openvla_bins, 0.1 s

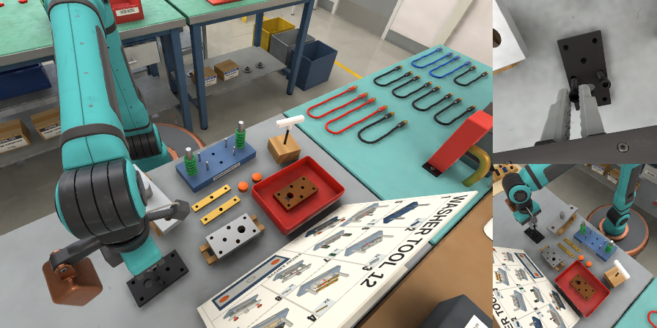R -189 184 494, -6 63 77, 64 62 -46, 12. Camera 575, 6 -63 -77

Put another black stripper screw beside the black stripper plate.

128 129 128 128 128 128 0
